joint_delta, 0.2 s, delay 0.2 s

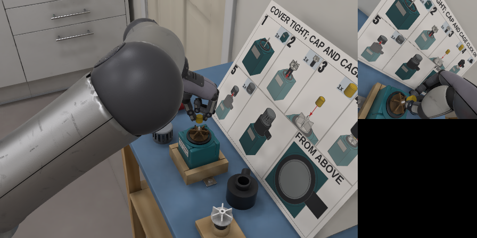R joints 127 13 62 105 -95 -77 111, 486 35 135, 0 0 -100, 92 -39 0, 2, tips 13 29 104, 13 50 105, 5 37 56, -8 34 50. Torso joints 705. Base. Camera 218 -509 649, 29 70 -65, 92 -38 0

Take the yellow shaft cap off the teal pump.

R520539491559494502516499t501512496i502488495m500500497r500501497 B500500500
